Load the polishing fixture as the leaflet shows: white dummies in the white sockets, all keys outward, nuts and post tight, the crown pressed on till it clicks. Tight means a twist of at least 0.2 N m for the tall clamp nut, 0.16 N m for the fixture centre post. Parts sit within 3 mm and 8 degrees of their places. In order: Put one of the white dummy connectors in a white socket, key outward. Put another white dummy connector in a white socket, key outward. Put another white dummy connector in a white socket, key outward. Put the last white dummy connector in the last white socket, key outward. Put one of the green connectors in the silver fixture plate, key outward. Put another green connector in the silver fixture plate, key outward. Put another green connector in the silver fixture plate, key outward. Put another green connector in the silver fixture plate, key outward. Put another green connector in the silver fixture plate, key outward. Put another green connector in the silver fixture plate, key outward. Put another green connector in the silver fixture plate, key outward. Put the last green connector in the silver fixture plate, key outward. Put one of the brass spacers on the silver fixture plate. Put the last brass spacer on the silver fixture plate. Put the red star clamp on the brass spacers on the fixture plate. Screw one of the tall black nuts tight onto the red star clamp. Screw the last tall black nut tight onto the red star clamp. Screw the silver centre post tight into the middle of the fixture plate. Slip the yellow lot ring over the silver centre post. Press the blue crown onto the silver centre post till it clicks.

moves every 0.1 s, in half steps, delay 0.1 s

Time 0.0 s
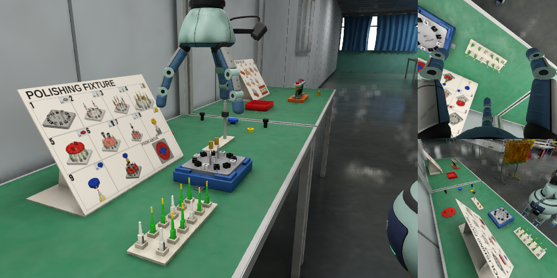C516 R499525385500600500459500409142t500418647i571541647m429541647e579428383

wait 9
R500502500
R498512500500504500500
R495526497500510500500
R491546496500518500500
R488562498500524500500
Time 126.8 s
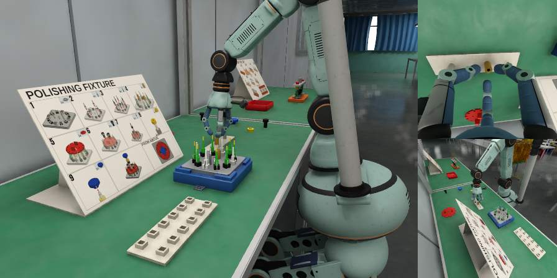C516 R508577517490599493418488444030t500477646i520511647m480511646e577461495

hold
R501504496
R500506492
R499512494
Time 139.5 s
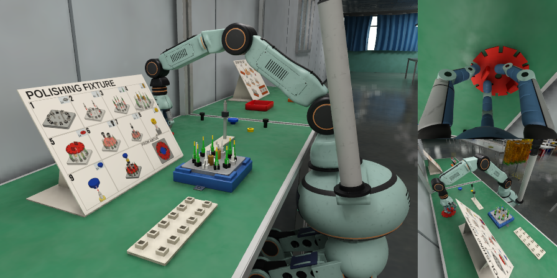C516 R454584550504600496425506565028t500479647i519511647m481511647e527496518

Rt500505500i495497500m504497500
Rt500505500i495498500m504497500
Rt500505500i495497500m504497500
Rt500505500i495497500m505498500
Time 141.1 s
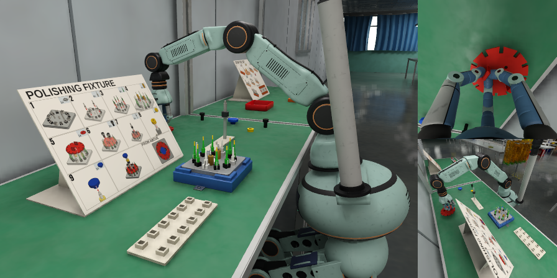C516 R454575550504600496425506565004t500488646i505506645m493506645e528494517

R500432500
R500432500
R498432498
R500432498
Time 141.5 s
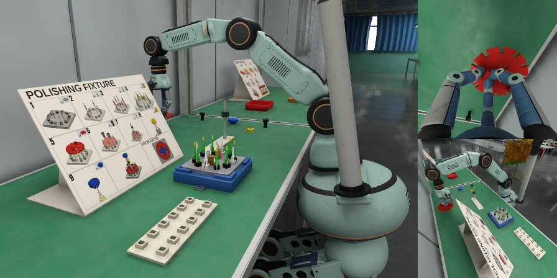C516 R453560550504600496425505565004t500488646i505506645m493506645e530492517

R500434500
R500432502
R500434498
R505434493
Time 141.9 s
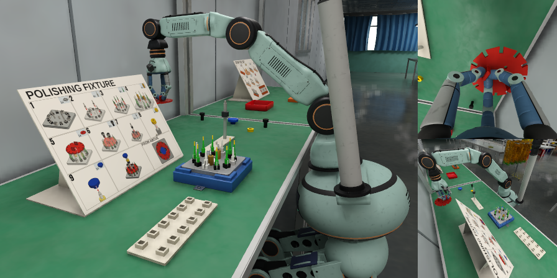C516 R453545550504600496425505565004t500488646i504506645m493506645e529492517

R512436482500498500500
R526456452500496500500
R540480422500494500500
R551492406502494500500
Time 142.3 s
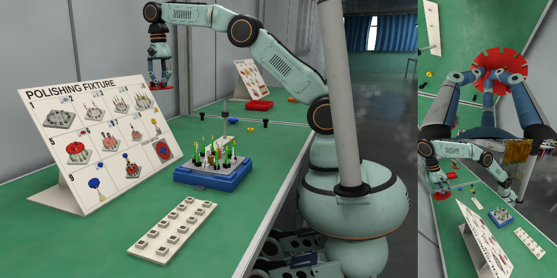C516 R457534542504600497423505564004t500488646i504506645m493506645e536483511

R554498401500492500500
R554500401500492500500
R553500407500494500500
R553500407500494500500
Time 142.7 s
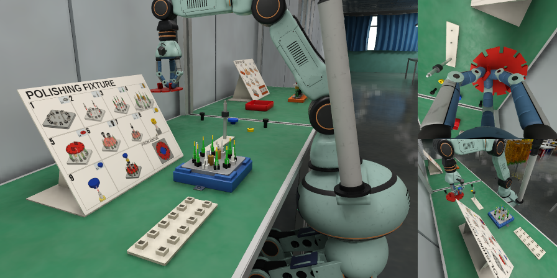C516 R469534521504600498420504559004t500488646i504506645m493506645e553470501

R553500407498492502500
R552500404498492502500
R550500404500492500500
R550500402500492500500
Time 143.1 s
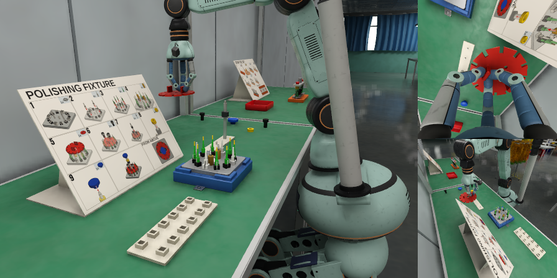C516 R481535500503600499416503555004t500488646i504506645m493506645e567464496

R550500404498494500500
R550500402498494500500
R550500400498492500500
R553500398498492500500
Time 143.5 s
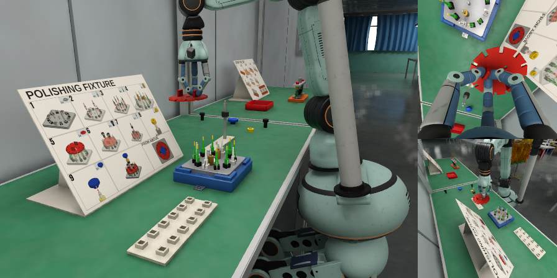C516 R492535479503600499414503550004t500488646i504506645m493506645e576462496

R552500400498494500500i486487488
R552500402498494500500
R549504408500492500500
R542516421
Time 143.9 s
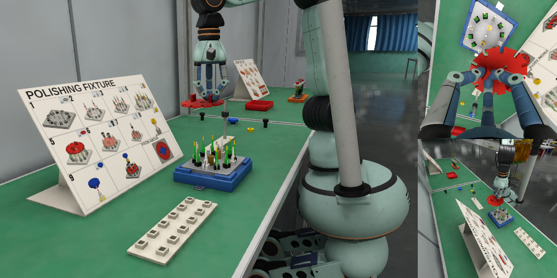C516 R504536457502600500411502545003t500488646i504506645m493506645e579461497

R533530437498496498500
R518546463
R503556486498498500500
R498556500
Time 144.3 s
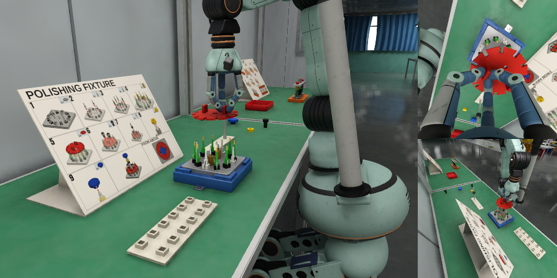C516 R510544446503600500410502543003t500488646i504506645m493506645e576461496

R497552504
R498546502
R500538500
R500522498
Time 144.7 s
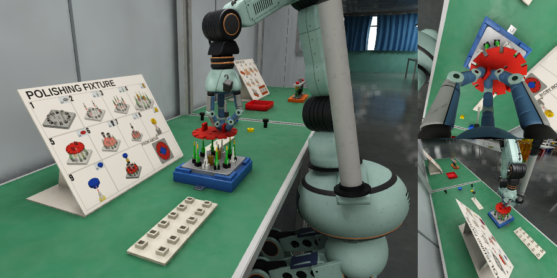C516 R510555447503600500410503543003t500488646i504506645m493506645e574462494

R500506500
hold
R500498500
hold
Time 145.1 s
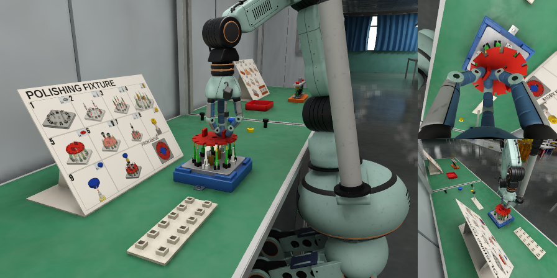C516 R510557446503600499410503543003t500488646i504506644m493506645e574462494

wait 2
R500500500500498502500
R500502500501498504500
R502502500501498506500
R504504501501496506500
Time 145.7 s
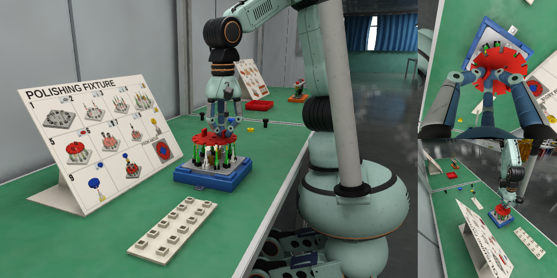C516 R510557446501600500409501542003t500488646i504506644m493506645e574462495

R502508502
R500512500i487486488
R500514498
R502514500500500502500
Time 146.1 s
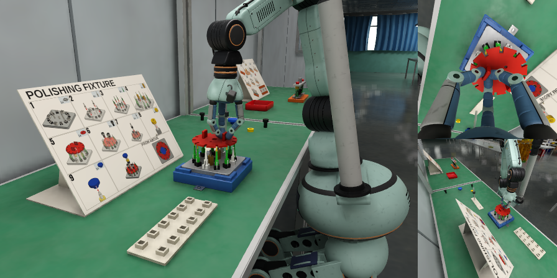C516 R510559446498600500408499540003t500488647i504506644m493506645e574462495

hold
R500502500
hold
hold
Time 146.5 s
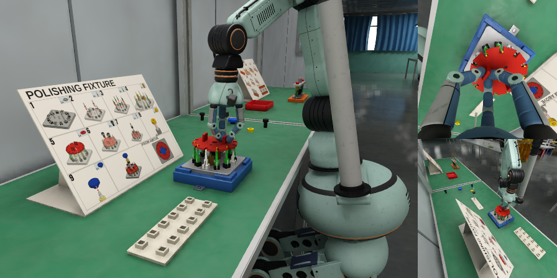C516 R510561446498600500408498540003t500488647i504506644m493506645e574462495

R500498500
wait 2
R500504500
R498510502498502498500
R498514502
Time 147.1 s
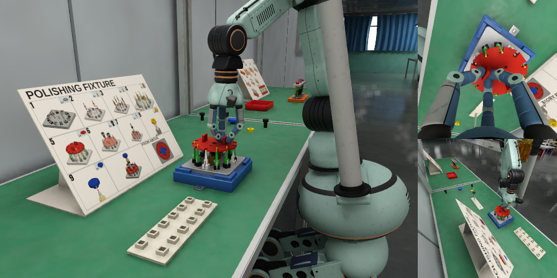C516 R510562447498600499409499541003t500488647i504506644m493506645e574462494

R498514502500500500500
R500514500
R500514500
R500514500
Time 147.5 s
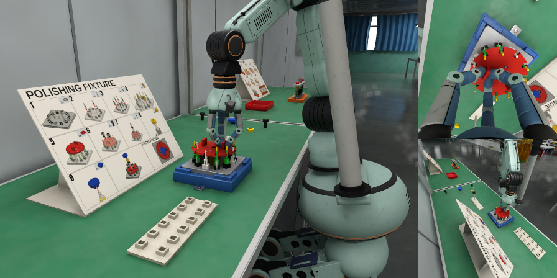C516 R510565447499600499409499541003t500487647i504506644m493506645e572462493

R500514500
R500508500
Ri486489489
hold
hold
R500504500
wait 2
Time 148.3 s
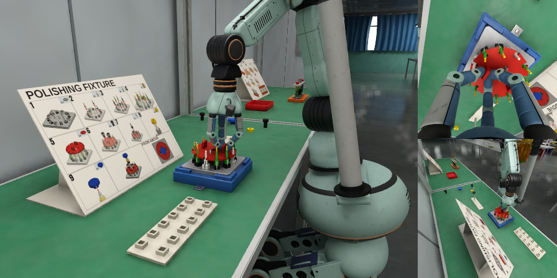C516 R510567447498600499409499541003t500487647i504506644m494506644e571462493

R502504500
R502504502
hold
R499504504
hold
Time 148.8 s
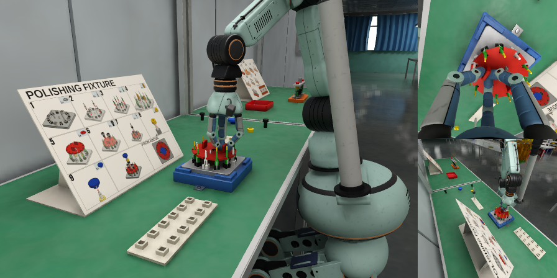C516 R510567447498600499409499541003t500487647i505506644m494506644e572462493

hold
R498504502
hold
R500504500
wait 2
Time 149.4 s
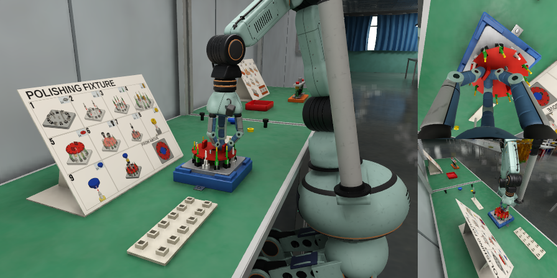C516 R510567447498600499409499541003t500487647i504506644m494506644e572462493

R500504500
R500504498
hold
R502504498
R504500503
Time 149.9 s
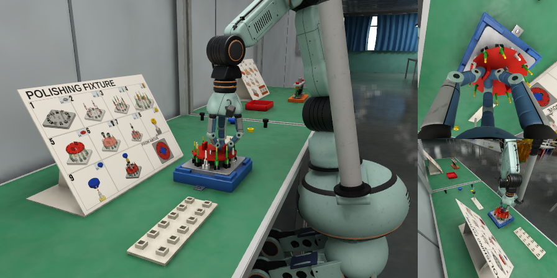C516 R510567446498600499409499541003t500488647i504506644m493506645e571462493

hold
R499500504
R497500504
R496500501
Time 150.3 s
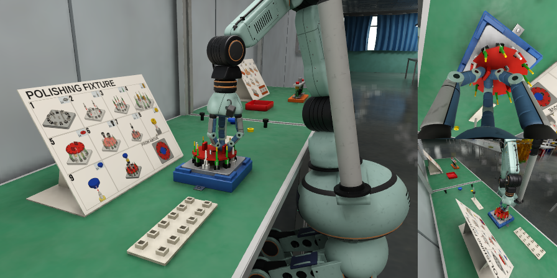C516 R510567447499600499409499541003t500488647i504506644m494506645e572462493

R496500497
R498500498
R500500498
hold
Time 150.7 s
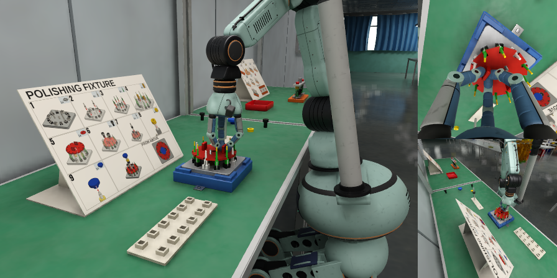C516 R510567447499600499409499541003t500488647i504506644m494506645e571462493

hold
Rt500513493i489491492m511492492
Rt500504498i496497498m504497498
Rt500499500i501500500m499500500
R500498500t500497500i503501500m498501500
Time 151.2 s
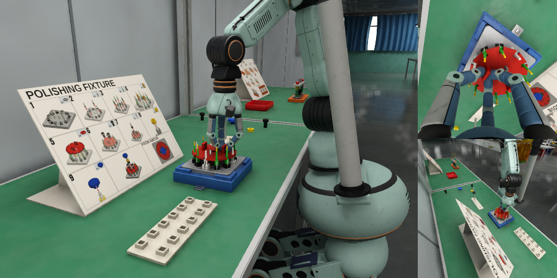C516 R510567447498600499409499541006t500486647i505507645m493507645e571462493

R500484500t500497500i503501500m498501500
R501466504500498500500t500501499i500500499m501499499
R508454522500492500500t500494499i507503500m494503500
R517452546500484500500t500487500i516507501m486507501
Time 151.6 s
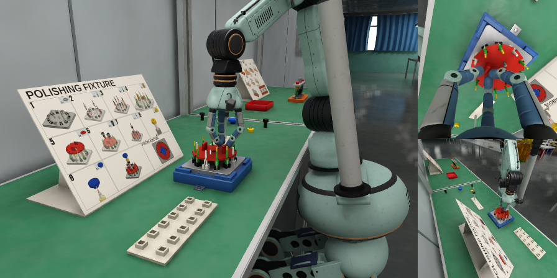C516 R510561449498600499408499538010t500484646i508508644m491507645e575462495

R528472573500476500500i516507502m485507502
R535496591502468500500i512505501
R541506600502464498500i506502501m494502501
R543506600502464498500
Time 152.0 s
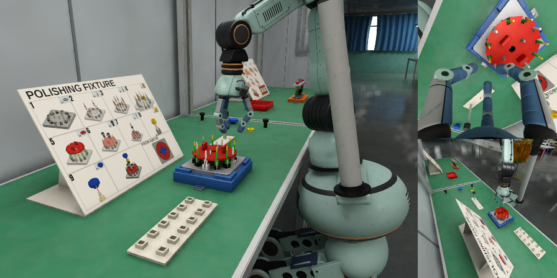C516 R518558467498600499401499516040t500471647i523514646m477514647e591460502

R543508600502466500500i502500501
R543510602504466499500
R541510602504464499500
R539510603502464498500
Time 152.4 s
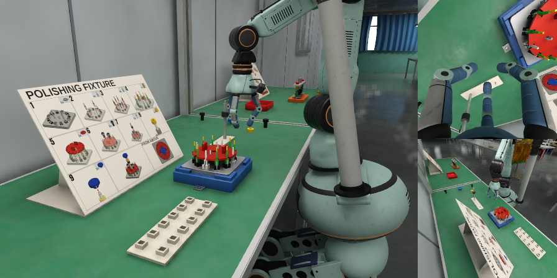C516 R527560489499600499401498490042t500471647i525514647m476514647e606460497

R539510603502464498500
R539510602504464501500
R539510600504466501500
R541512602504466499500
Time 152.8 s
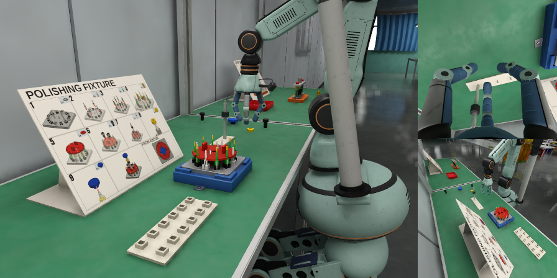C516 R535562511498600498407497464042t500471647i525514647m475514647e608460482

R541514604505464497500
R539514603504464499500
R539512602504466499500
R530508575502474498500
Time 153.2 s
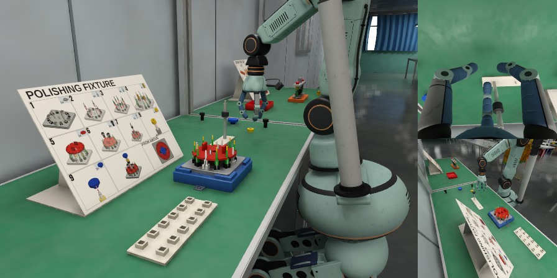C516 R544564533498600499420498441042t500471647i525514647m475514647e594460476

R513504535502488498500
R504502509
hold
hold
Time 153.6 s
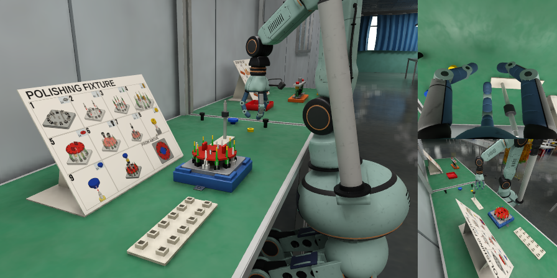C516 R546565538499600499423499436042t500471647i525514647m475514647e591460477

R487510506
R473520515
R466530536500496498500
R470536557502490498500
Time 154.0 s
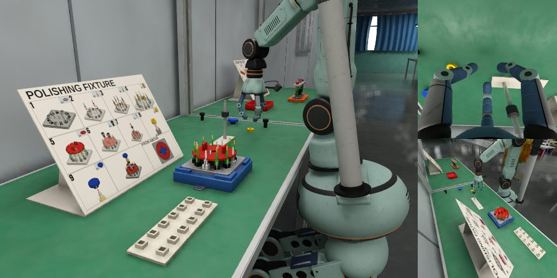C516 R541569542500600500424500435042t500471647i525514647m475514647e586460484

R502526574502482500500
R538512585500474500500
R558502589502468500500
R558498587502466500500
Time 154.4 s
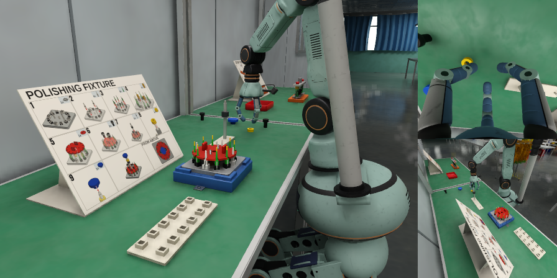C516 R546573560500600500437500423042t500471647i525514647m475514647e577461494

R560496587502464498500
R562496588502464498500
R563498584502466498500
R555502570502470498500
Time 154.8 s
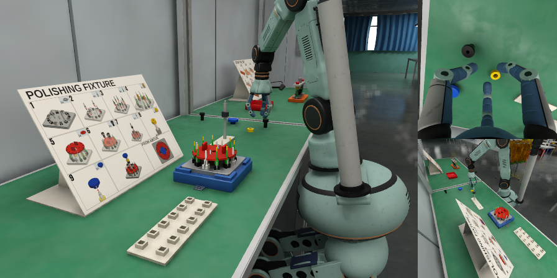C516 R560572579500600500459500409042t500471647i525514647m475514647e573464506

R538512544502480498500
R520522522500490498500
R507516507500496500500
hold
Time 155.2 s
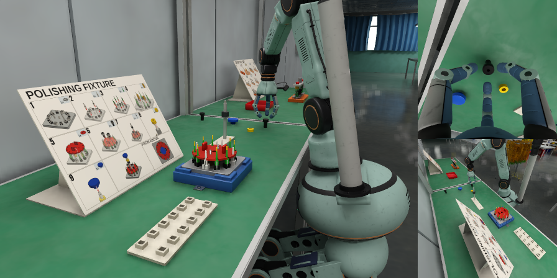C516 R565575585500600500469500405042t500471647i525514647m475514647e573465512

R500500498
hold
hold
R498504498
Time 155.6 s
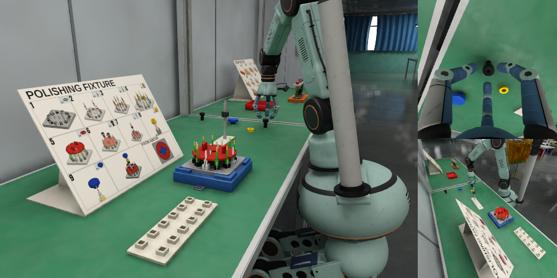C516 R565575585500600500469500405042t500471647i525514647m475514647e573465512

R497508495
R499512496
R500516498
R500518498
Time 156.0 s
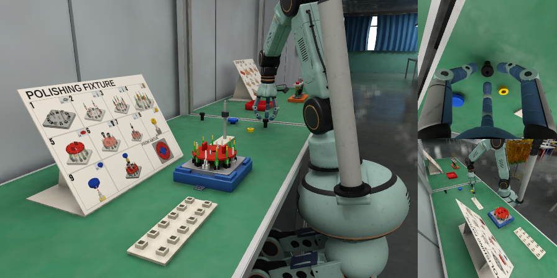C516 R565578584500600500469500405042t500471647i525514647m475514647e573466513

R498516500
R498510500
R500506500
hold
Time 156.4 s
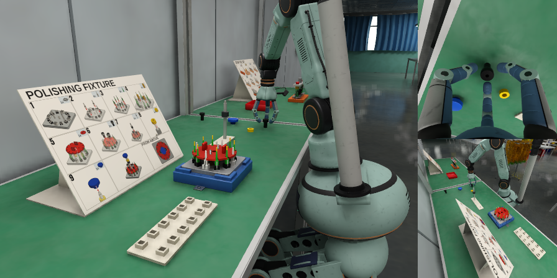C516 R564580584500600500469500405042t500471647i525514647m475514647e572466514

hold
Rt500506500i495497500m505497500
hold
Rt500506500i495497500
Rt500506500i495497500m505497500
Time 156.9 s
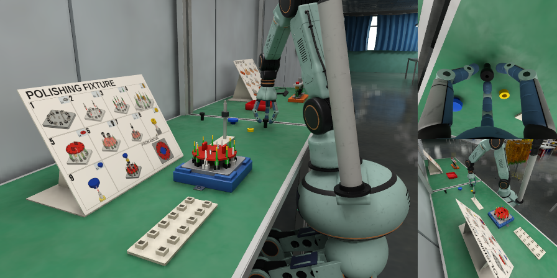C516 R564580584500600500469500405033t500476647i521512647m479512647e572466514

Rt500506500i495497500m505497500
Rt500506500i495497500m505497500
Rt500506500i495497500m505497500
Rt500503498i496498498m503498498
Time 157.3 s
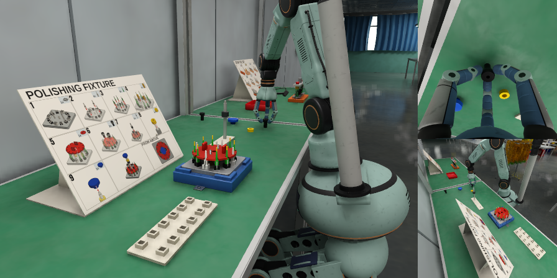C516 R564580584500600500469500405023t500482647i517510648m483510647e572466514

Rt500506497i492495496m507496496
Rt500506496i492495495m508496495
Rm507496496
Rm507496497
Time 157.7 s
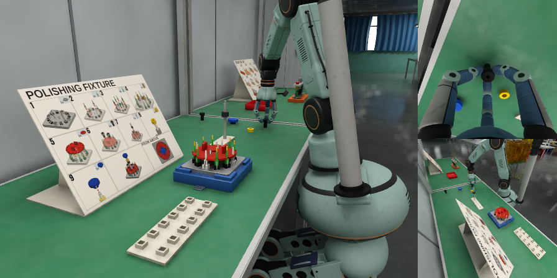C516 R564580584500600500469500405021t500482647i517510647m484509646e572466514

hold
hold
R496482497500498500500
R492468490500494500500
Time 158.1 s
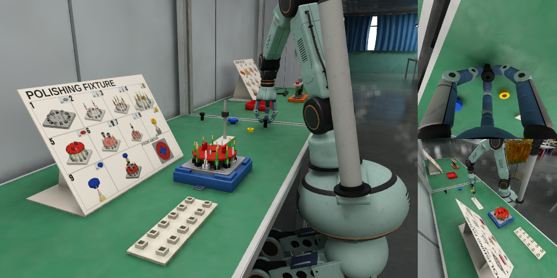C516 R564580584500600500469500405021t500482646i516510647m484509646e572466513

R473470462500484500500
R452482433500474500500
R441490417500466500500
R438494410500462500500
